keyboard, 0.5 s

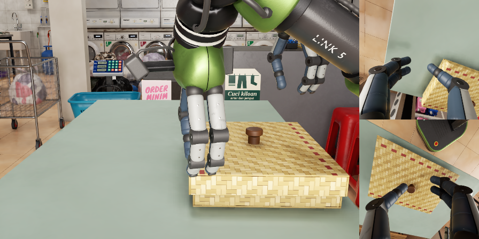R 208 116 704, 2 100 -3, 47 -4 -88, 46, tips 0 -33 146, 12 31 147, -12 31 146. L 20 166 456, 0 100 0, -22 0 98, 33, tips 0 26 145, 12 -25 146, -12 -24 146. Base. Camera 1088, 0 25 97, 100 1 0

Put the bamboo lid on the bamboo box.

esc
